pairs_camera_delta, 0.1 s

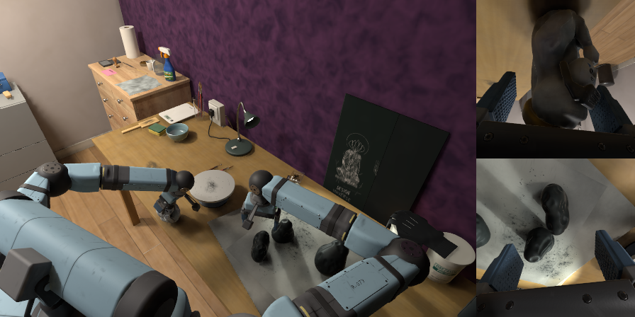R 75 207 981, 3 78 63, -96 -15 23, 94. L -282 169 1182, -50 51 70, -54 44 -71, 94. Camera 969, -2 -78 -63

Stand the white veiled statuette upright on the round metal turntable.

R: position x=+0 y=+0 z=+0 | L: position x=-1 y=+1 z=+1 rotation rx=+0.0 ry=+0.1 rz=+0.0
